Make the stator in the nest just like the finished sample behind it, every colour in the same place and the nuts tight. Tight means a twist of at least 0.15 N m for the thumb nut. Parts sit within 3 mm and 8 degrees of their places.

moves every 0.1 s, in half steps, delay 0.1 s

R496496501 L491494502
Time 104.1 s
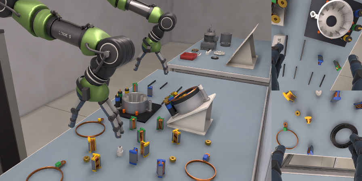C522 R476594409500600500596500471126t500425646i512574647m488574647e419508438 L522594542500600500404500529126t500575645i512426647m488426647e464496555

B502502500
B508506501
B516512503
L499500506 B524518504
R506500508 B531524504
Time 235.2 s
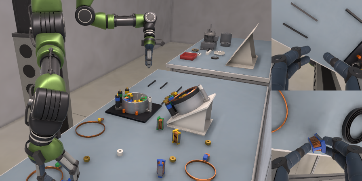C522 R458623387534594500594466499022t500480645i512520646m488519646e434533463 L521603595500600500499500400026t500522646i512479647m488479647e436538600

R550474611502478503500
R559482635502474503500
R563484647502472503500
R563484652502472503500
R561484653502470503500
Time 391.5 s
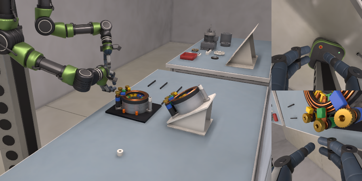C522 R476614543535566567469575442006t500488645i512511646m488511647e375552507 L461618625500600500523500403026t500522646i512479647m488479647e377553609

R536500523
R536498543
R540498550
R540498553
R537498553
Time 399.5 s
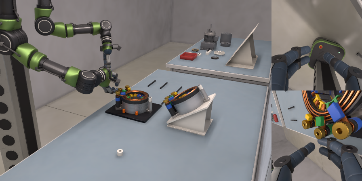C522 R479615541534566567469575442005t500488645i512510646m488511647e379553506 L460617625500600500524500403026t500522646i512479647m488479647e377553609

R544498549i500501501
R545500553
R541500554
R517500540i500497500
R486498514i500496499
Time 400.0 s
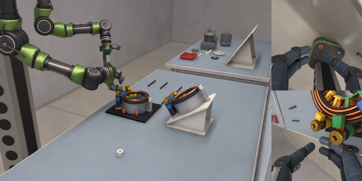C522 R484615550535567566468575442007t500488645i512514647m488511647e382553504 L460617625500600500523500403026t500522646i512479647m488479647e377553609

R458496467
R444498427i500496499
R451498429i500499500
hold
Ri500501500
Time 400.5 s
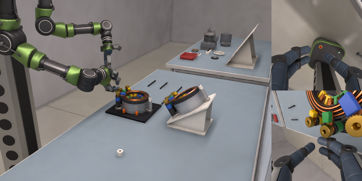C522 R478615544535566566469575442005t500488645i512510647m488511647e377552506 L461618625500600500523500403026t500522646i512479647m488479647e377553609

hold
hold
hold
R499498498
R499494498
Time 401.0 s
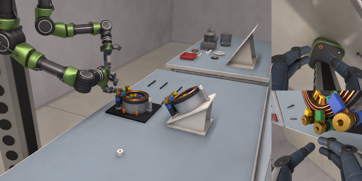C522 R477615542535566567469575442006t500488645i512511647m488511647e376552507 L461618625500600500523500403026t500522646i512479647m488479647e377553609

R499488498
R496484498500498500500
R489484493500492500500
R483488485500484500500
R474498467500470500500
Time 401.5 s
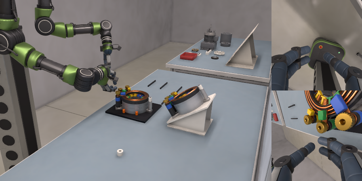C522 R476613542534566567470575441006t500488645i512511647m488511647e375552507 L461618625500600500523500403026t500522646i512479647m488479647e377553609

R472506448500454500500
R479510432501444502500
R490510426500442503500
R501506438498452501500
R505500455498466501500
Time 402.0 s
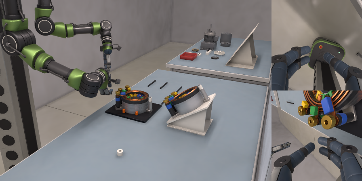C522 R472614532513566574489575435006t500488645i512511647m488511647e389554505 L461618625500600500523500403026t500522646i512479647m488479647e377553609

R504498476498480501500
hold
hold
R497498500500498500500
hold
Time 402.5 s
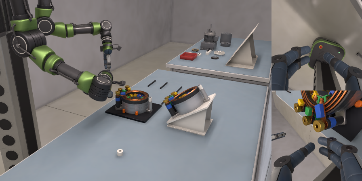C522 R473614527502566575498575434006t500488645i512511647m488511647e399553502 L461618625500600500523500403026t500522646i512479647m488479647e377553609

hold
hold
R519500498
R536500500
R535500515
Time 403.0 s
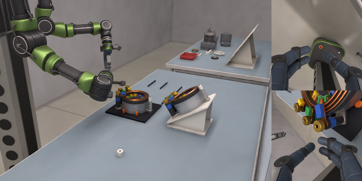C522 R473614527501566575498575434006t500488645i512511647m488511647e399553501 L461618625500600500523500403026t500522646i512479647m488479647e377553609

R521500537
R513498551
R513496561
R511498565
R507498563
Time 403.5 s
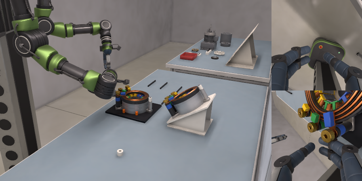C522 R476615533501566575498575434007t500488645i512514647m488511647e401553501 L460617625500600500523500403026t500522646i512479647m488479647e377553609

R494496538i500494499
R478496502
R478496446i500494498
R485500407
R507500413i500499500
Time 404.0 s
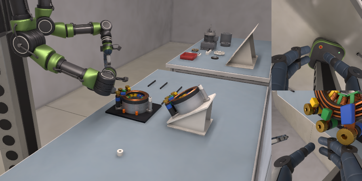C522 R475614538502566575498575434006t500488645i512510647m488511647e397554503 L461618625500600500524500403026t500522646i512479647m488479647e377553609

R523500446i500501500
R526500494i500502501
R517500530
R513498551
R513498561i500503501
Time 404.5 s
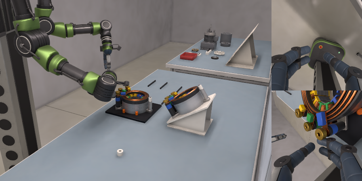C522 R476615529500566575498575434005t500488645i512509646m488511647e403553500 L460617625500600500523500403026t500522646i512479647m488479647e377553609

R511498565
R509498562
R494498538i500496499
R478498502i500495499
R476498447i500495499
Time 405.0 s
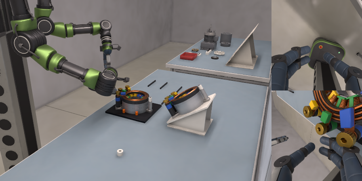C522 R476615540502566575497575434008t500488645i512515647m488511647e399553503 L460617625500600500523500403026t500522646i512479647m488479647e377553609

R485498407i500496499
R507498413i500499500
R523500446
R526500494i500501500
R518500532
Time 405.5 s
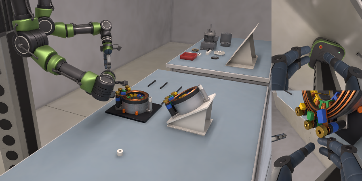C522 R476615527502566575498575434005t500488645i512510647m488511647e402553501 L461618625500600500524500403026t500522646i512479647m488479647e377553609

R514498553
R511498562
R511498565i500501501
R509498562i500498500
R494498538
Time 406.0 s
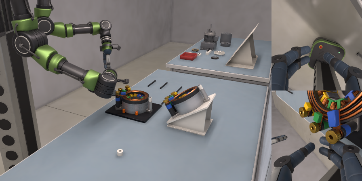C522 R476615535501566575497575434008t500488645i512514647m488511647e401553502 L460617625500600500523500403026t500522646i512479647m488479647e377553609

R478498502i500496499
R479498448i500495499
R486498409
R507498413i500499500
R523500446i500501500
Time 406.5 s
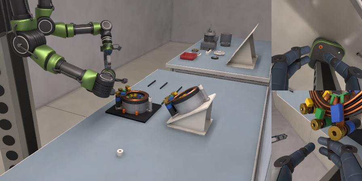C522 R474615533502566575498575434005t500488645i512510647m488511647e399554502 L461618625500600500524500403026t500522646i512479647m488479647e377553609

R525500493
R517500530
R514498553
R513498564i500502501
R512498567
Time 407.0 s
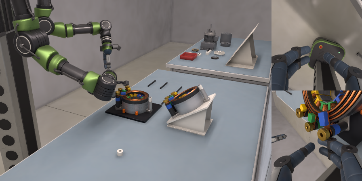C522 R476615530501566575498575434006t500488645i512511646m488511647e402553501 L460617625500600500523500403026t500522646i512479647m488479647e377553609

R509498562
R494498538i500497499
R478498502i500496499
R479498448
R483498408
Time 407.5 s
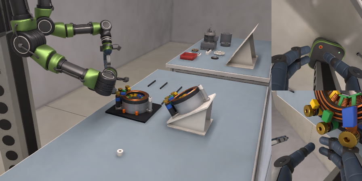C522 R475615540502566575498575434007t500488645i512513647m488511647e398554503 L461618625500600500524500403026t500522646i512479647m488479647e377553609

R490498416
Ri500501500
R497500480
hold
hold
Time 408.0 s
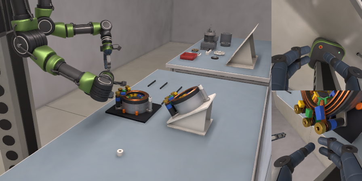C522 R473615527502566575498575434006t500488645i512511647m488511647e400553501 L461617625500600500523500403026t500522646i512479647m488479647e377553609

hold
R513500497
R527500499i500499500
R527498514499502498500
R517498538
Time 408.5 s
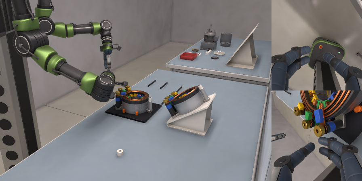C522 R475615526501566575499575434006t500488645i512511647m488511647e402553500 L461618625500600500523500403026t500522646i512479647m488479647e377553609

R512498554500502497500
R511498562
R511498565
R509498562
R494498538i500496499
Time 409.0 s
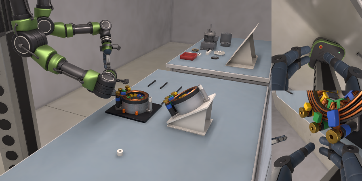C522 R476615536502566575497575434007t500488645i512514647m488511647e400553502 L460617625500600500523500403026t500522646i512479647m488479647e377553609

R478498502
R476498447i500496499
R485498407
R507498413i500499500
R525500444i500501500
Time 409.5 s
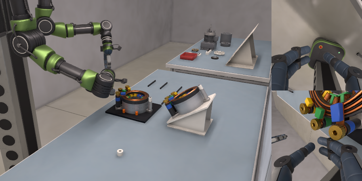C522 R474615534503566575498575434005t500488645i512510646m488511647e398554502 L461618625500600500524500403026t500522646i512479647m488479647e377553609

R525500493
R517500530
R513498551
R511498562i500502501
R511498565
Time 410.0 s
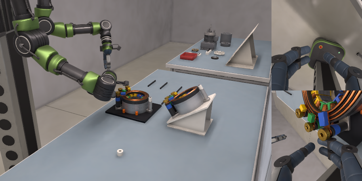C522 R476615531502566575498575434006t500488645i512510646m488511647e402553501 L460617625500600500523500403026t500522646i512479647m488479647e377553609

R509498562
R494498538
R478498502i500498500
R476498447
R485500407i500498500
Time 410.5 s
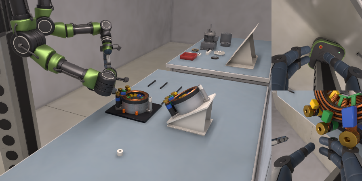C522 R476615540503566575498575434007t500488645i512513647m488511647e398554503 L461618625500600500523500403026t500522646i512479647m488479647e377553609

R507498413
R523500446
R525500496
R517500530
R513498551i500501500
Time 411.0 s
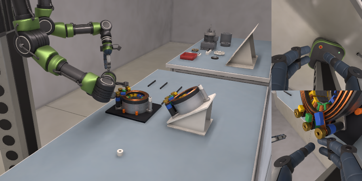C522 R476615527502566575498576434005t500488645i512510647m488511647e403553500 L461617625500600500523500403026t500522646i512479647m488479647e377553609

R511498562i500501500
R510498567
R508500565
R495500542
R479498506i500495499
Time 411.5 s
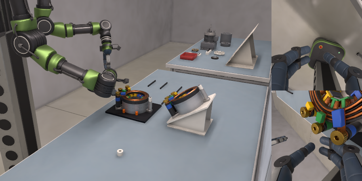C522 R476615538502566575497575434008t500488645i512515647m488511647e400553502 L460617625500600500523500403026t500522646i512479647m488479647e377553609

R476498450
R483498408i500496499
R510498413i500499500
R529498444
R531500493i500501500
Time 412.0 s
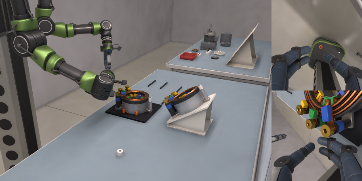C522 R475615529503566575498575434005t500488645i512510646m488511647e400553502 L461618625500600500524500403026t500522646i512479647m488479647e377553609

R519500531
R517496550
R517498563i500501501
R516500569
R510502567
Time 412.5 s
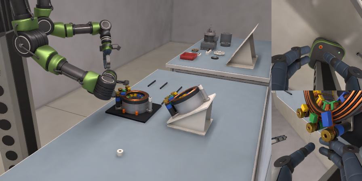C522 R476615532502566575497575434007t500488645i512513647m488511647e402553501 L460617625500600500523500403026t500522646i512479647m488479647e377553609

R497500544i500496500
R479498506i500495499
R476498450i500494499
R480498408
R488498415i500499500
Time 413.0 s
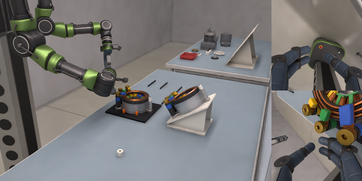C522 R475615538503566575498575434006t500488645i512511647m488511647e398554503 L461618625500600500524500403026t500522646i512479647m488479647e377553609

Ri500501500
hold
hold
hold
hold
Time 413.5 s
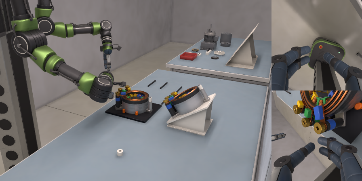C522 R473615527502566575498575434006t500488645i512510647m488511647e400553501 L461617625500600500523500403026t500522646i512479647m488479647e377553609

R499496498
R499494498
R497488500
R498482501496500501500t500496500i500505500m500504500
R500476503486498501500t500490500i500510500m500510500
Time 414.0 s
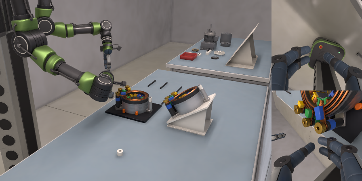C522 R474615527502566575498575434006t500488645i512511647m488511647e399553501 L461618625500600500523500403026t500522646i512479647m488479647e377553609

R501472502471496502500
R507470502451494503500
R514470502431494504500i500503500
R525474506418496504500
R533482507414500502500
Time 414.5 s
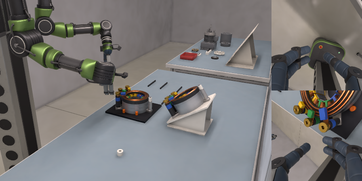C522 R475610527498582557499557418025t500478645i512520647m488521647e395554503 L461618625500600500523500403026t500522646i512479647m488479647e377553609

R537492508419504498500
R537502508429504495500
R526506507449504494500
R517506505468502495500
R507504502
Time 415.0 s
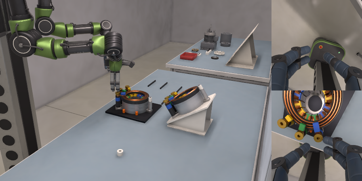C522 R482609527498600506498506400026t500478645i512521647m488521647e396554504 L461618625500600500523500403026t500522646i512479647m488479647e377553609

hold
hold
hold
R497510500
R497518500
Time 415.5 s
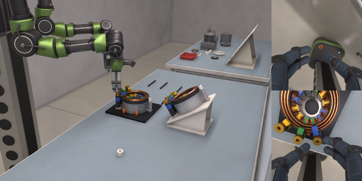C522 R483610527500600500498500400026t500478645i512521647m488521647e396554504 L461618625500600500523500403026t500522646i512479647m488479647e377553609

R497526500500502500500
R497526500
R497520500
hold
R497504500502500499500
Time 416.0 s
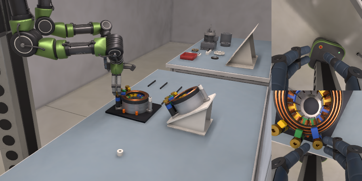C522 R483615527500600500497500400026t500478645i512521647m488521647e396554504 L461618625500600500523500403026t500522646i512479647m488479647e377553609

Rt500504500i500495500m500496500
Rt500505500m500495500
Rt500505500i500495500m500495500
Rt500505500i500495500m500495500
Rt500505500i500494500m500495500
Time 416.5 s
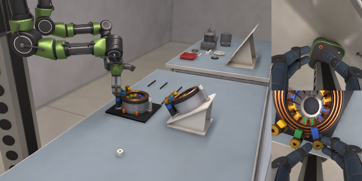C522 R483615527500600500497500400016t500483645i512516647m488516647e396554504 L461618625500600500523500403026t500522646i512479647m488479647e377553609

Rt500500499i500499500m500495500
Rt500505498i500495498m500497499
Rt500515494i500488495m500490496
Rt500523489i500481492m500484492
Rt500518492i500485494m500487494
R499498498500502500500i500485494
R499498498500510500500
R499498498500520500500
